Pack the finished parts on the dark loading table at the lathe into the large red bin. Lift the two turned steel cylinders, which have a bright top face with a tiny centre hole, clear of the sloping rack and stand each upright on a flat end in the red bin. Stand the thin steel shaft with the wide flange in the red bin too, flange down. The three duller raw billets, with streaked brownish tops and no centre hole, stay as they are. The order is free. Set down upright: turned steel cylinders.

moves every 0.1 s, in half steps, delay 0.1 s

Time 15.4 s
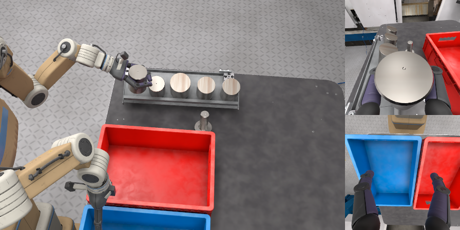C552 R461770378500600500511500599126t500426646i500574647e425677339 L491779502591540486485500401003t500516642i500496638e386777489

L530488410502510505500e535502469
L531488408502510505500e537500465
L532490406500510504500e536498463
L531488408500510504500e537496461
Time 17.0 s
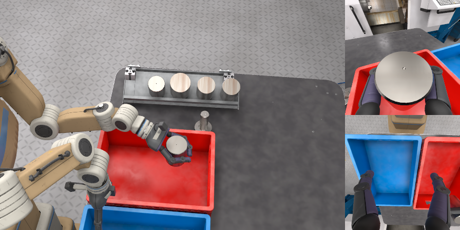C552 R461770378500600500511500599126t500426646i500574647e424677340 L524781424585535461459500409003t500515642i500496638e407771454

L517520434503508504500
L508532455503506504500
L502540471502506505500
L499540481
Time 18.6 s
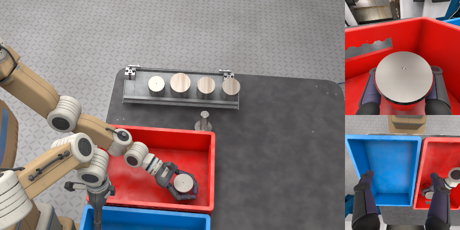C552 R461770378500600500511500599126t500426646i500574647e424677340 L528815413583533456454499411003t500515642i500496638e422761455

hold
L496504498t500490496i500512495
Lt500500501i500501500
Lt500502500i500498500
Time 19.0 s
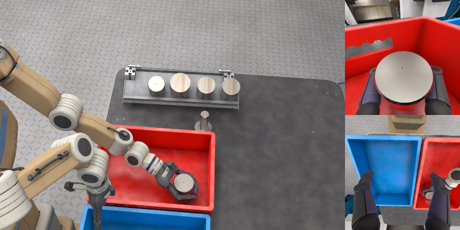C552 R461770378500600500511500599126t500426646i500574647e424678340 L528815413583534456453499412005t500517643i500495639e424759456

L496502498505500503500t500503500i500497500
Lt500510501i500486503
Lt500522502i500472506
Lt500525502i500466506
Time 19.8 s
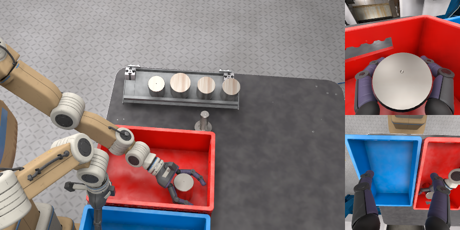C552 R461770378500600500511500599126t500426646i500574647e424678340 L529815413583535456453500412076t500546646i500453647e426758456

hold
Lt500497500
Li500502500
hold
L492496498
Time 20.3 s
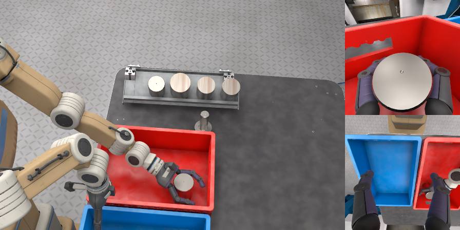C552 R461770378500600500511500599126t500426646i500574647e424678340 L529815412583535456453500412060t500538646i500462647e426758456

L492486498
L492474498
L492458498
L494438499
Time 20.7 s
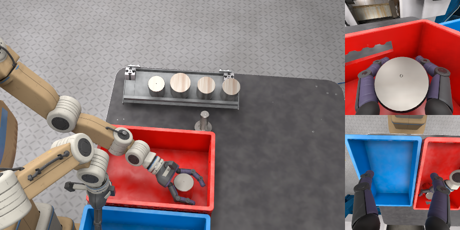C552 R461770378500600500511500599126t500426646i500574647e424678340 L529811412583536456453500412060t500538646i500462647e419764454

L490428502
L483420507
L472424514e468524510
L459432521e465526520
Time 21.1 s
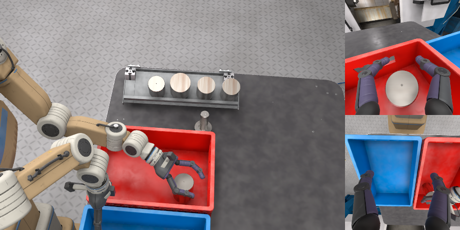C552 R461770378500600500511500599126t500426646i500574647e424678340 L526795413582537457454500411060t500538646i500462647e410769453

L457446520e467522514
L467462514
L480476507
L492488502
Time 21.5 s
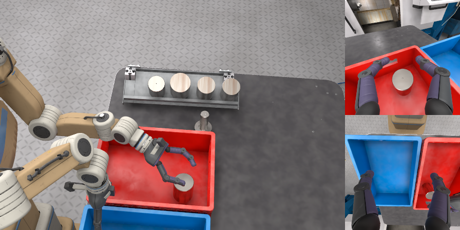C552 R461770378500600500511500599126t500426646i500574647e424678340 L519785417583536457454500411060t500538646i500462647e404773455

hold
hold
L489496517503498499500t500512500i500488500
L482496538505496498500t500517500i500483500
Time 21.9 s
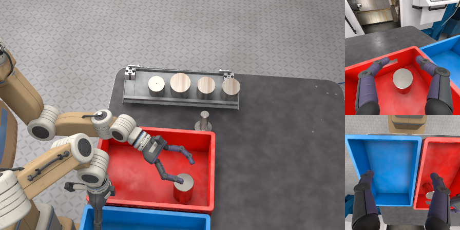C552 R461770378500600500511500599126t500426646i500574647e424678340 L519785417582536457454500411060t500538646i500462647e404773455

L474496561508492498500
L466496580510490498500
L463496591510488498500
L462494596511488497500
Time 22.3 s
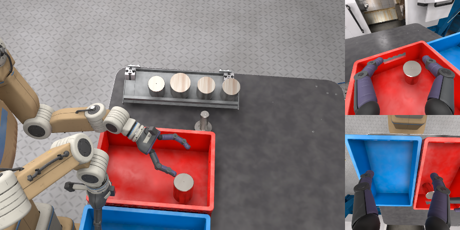C552 R461770378500600500511500599126t500426646i500574647e424678340 L512785433585538465459506409092t500555646i500446647e396777461

L461494597513488498500
L462496596512488499500
L461496597512486499500
L462496596513486498500
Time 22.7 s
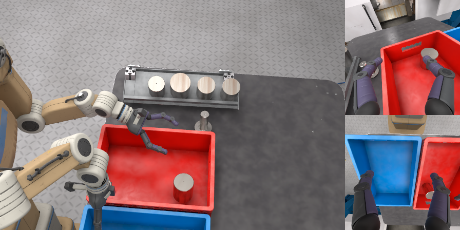C552 R461770378500600500511500599126t500426646i500574647e424678340 L505784452588540475467514407093t500555646i500445647e389780468

L461494597513488498500
L462494596512488499500
L462496596512488499500
L462494596512490499500
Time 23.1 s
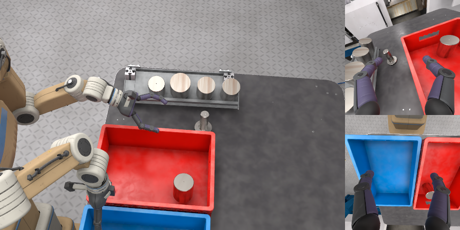C552 R461770378500600500511500599126t500426646i500574647e424678340 L496784476591541488477524405093t500555646i500445647e379780479

L461494595512490499500
L462496593511490501500
L462496596511488501500
L469498592509490500500
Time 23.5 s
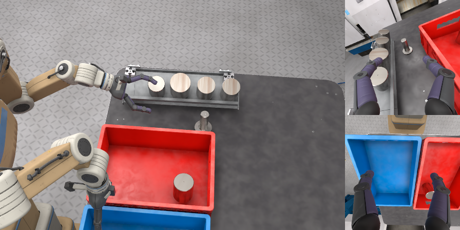C552 R461770378500600500511500599126t500426646i500574647e425678340 L488784498591542499484531406093t500555646i500445647e372778490

L486512586509492500500
L505528571509492500500
L518532546
L521526520
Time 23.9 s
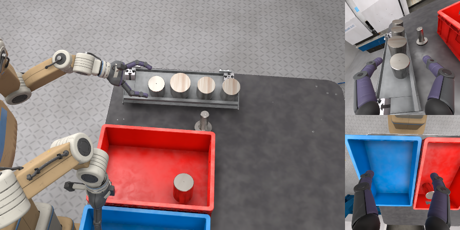C552 R461770378500600500511500599126t500426646i500574647e425678340 L486788516591542507490537408093t500555646i500445647e372777495

L513514505
hold
L496496498
hold
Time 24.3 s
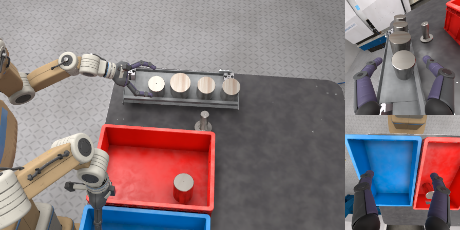C552 R461770378500600500511500599126t500426646i500574647e425678340 L489791517591542507490537408093t500555646i500445647e373777495

hold
hold
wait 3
L511510501
L525526504
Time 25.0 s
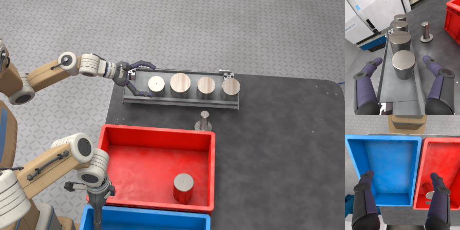C552 R461770378500600500511500599126t500426646i500574647e425678340 L489792518591542507490537408093t500555646i500445647e374777494

L533534506
L534534509
L536536510
L536536510
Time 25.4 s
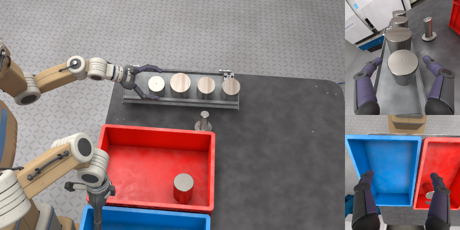C552 R461770378500600500511500599126t500426646i500574647e425678340 L497800520591542507490537408093t500555646i500445647e382776494

L531532505
L523524503
L511512501
hold
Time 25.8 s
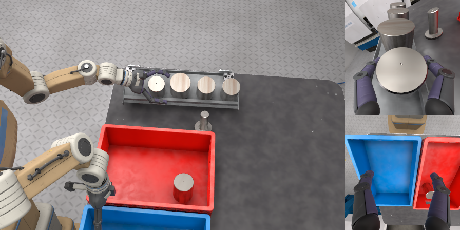C552 R461770378500600500511500599126t500426646i500574647e424678340 L504807521591542507490537408093t500555646i500445647e388775495

hold
hold
Lt500493500i500505500
hold
hold
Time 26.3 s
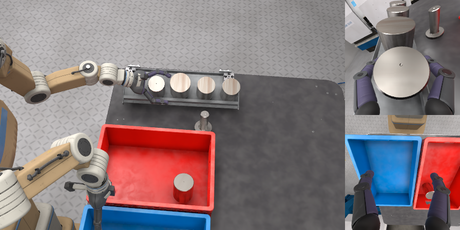C552 R461770378500600500511500599126t500426646i500574647e425678340 L504807521591542507490537408088t500552646i500447647e388775495

Lt500499500i500505500
Li500505500
Lt500499500i500505500
Lt500498500i500505500
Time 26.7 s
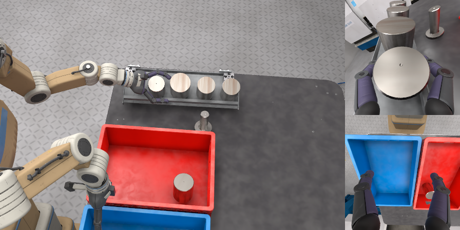C552 R461770378500600500511500599126t500426646i500574647e425678340 L504807521591542507490537408079t500549646i500454647e388775495

Lt500497500i500505500
Lt500497500i500505500
Lt500497500i500505500
Lt500497500i500505500
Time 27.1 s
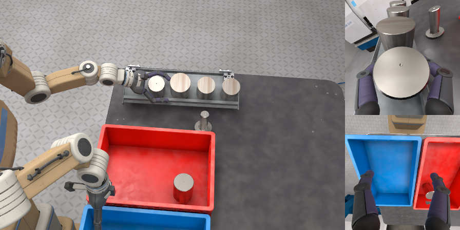C552 R461770378500600500511500599126t500426646i500574647e425678340 L504807521591542507490537408070t500546646i500459647e388775495

Lt500497500i500505500
Lt500496500i500505500
Lt500495500i500505500
Lt500495500i500505500
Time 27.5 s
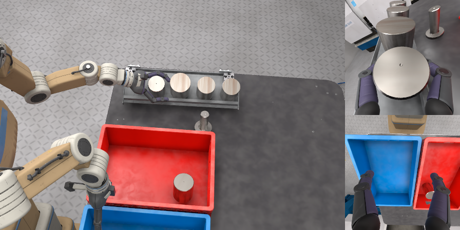C552 R461770378500600500511500599126t500426646i500574647e425678340 L504807521591542507490537408060t500541646i500464647e388775495

Lt500495500i500505500
Lt500495500i500505500
Lt500495500i500505500
Lt500495500i500505500
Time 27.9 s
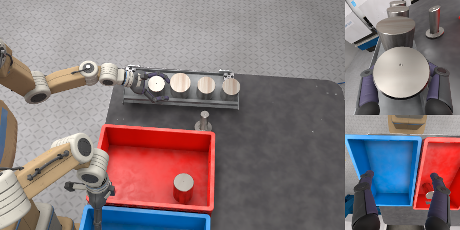C552 R461770378500600500511500599126t500426646i500574647e425678340 L504807521591542507490537408050t500536646i500469647e388775495

Lt500495500i500505500
Lt500495500i500505500
Lt500494500i500505500
Lt500494500i500505500
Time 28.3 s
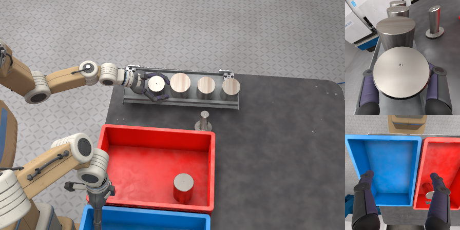C552 R461770378500600500511500599126t500426646i500574647e425678340 L504807521591542507490537408037t500529646i500475647e388775495

Lt500494500i500505500
Lt500494500i500505500
Lt500499500i500506500
hold
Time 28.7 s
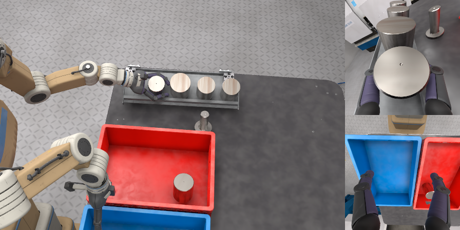C552 R461770378500600500511500599126t500426646i500574647e425678340 L504807521591542507490537408030t500525647i500478647e388775494

Li500507499
Li500507499
Li500507499
Li500507499
Li500507499
Li500508499
hold
Li500508499
hold
Li500509498
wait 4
Lt500497499i500505498
Lt500490497i500515494
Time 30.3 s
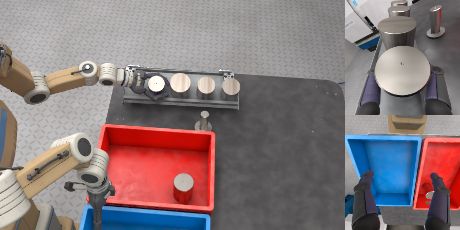C552 R461770378500600500511500599126t500426646i500574647e425678340 L503807522591541508491537408028t500526647i500482648e388775494

Lt500480492i500529486
Lt500471487i500540476
Lt500472487i500536478
Li500531482
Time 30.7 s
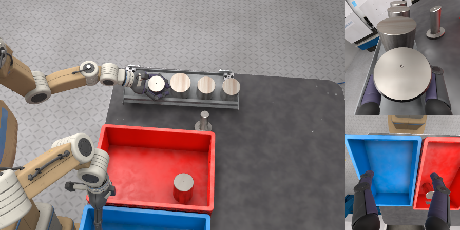C552 R461770378500600500511500599126t500426646i500574647e425678340 L505807522591542507490537408007t500518643i500494640e388775495

L491496495502500501500t500477490i500527486
Li500526487
hold
hold
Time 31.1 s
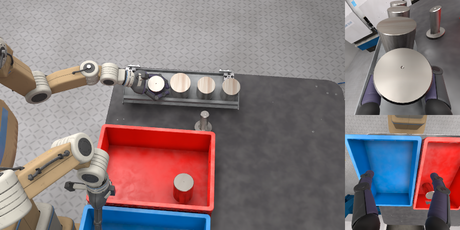C552 R461770378500600500511500599126t500426646i500574647e424678340 L505807522591542507490537408007t500517643i500494641e388775495

L493494496497500501500
L492492498495500502500
L494490499493500501500
L493488501490500502500
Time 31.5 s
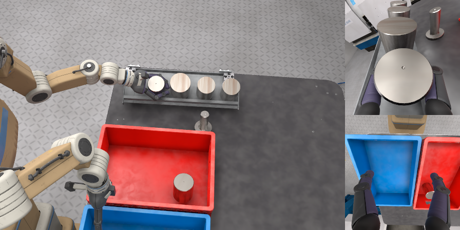C552 R461770378500600500511500599126t500426646i500574647e424678340 L505807522591542505490534406005t500517643i500495641e389775495

L492486502486500501500
L493484505483500502500
L494480506480498503500t500478489i500524488
L496480507478498502500
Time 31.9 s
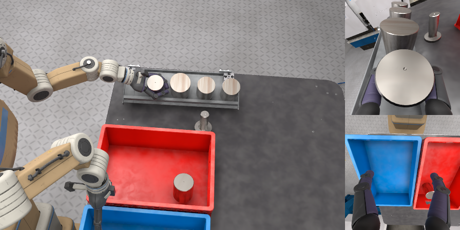C552 R461770378500600500511500599126t500426646i500574647e424678340 L504806522590543501490524403004t500516643i500496640e390774496

L498480508478500502500
L496482507478500502500
L496482507480500503500
L496484507482500504500
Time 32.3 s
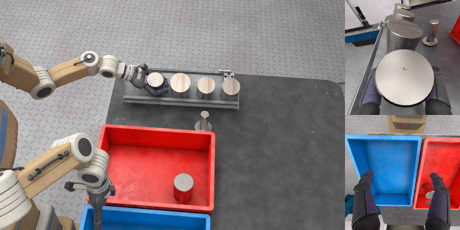C552 R461770378500600500511500599126t500426646i500574647e424678340 L504805523590543495490511401003t500516643i500496641e392773499

L499484506485498503500
L497484505487498502500
L495482504490500502500
L495480504492500502500
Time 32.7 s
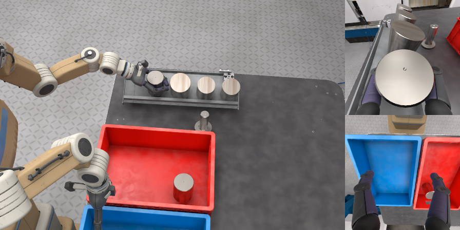C552 R461770378500600500511500599126t500426646i500574647e424678340 L504804523590543492490503401003t500516642i500496641e393772500

L495474504
L494468503t500478489i500523489
L492460502t500479490i500527483
L489454499
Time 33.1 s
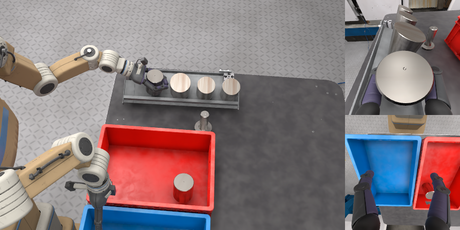C552 R461770379500600500511500599126t500426646i500574647e424677339 L503802524590542491490500400001t500515642i500497640e392772501

L488444498
L488448501t500481491i500524486
L491460500
L491468500
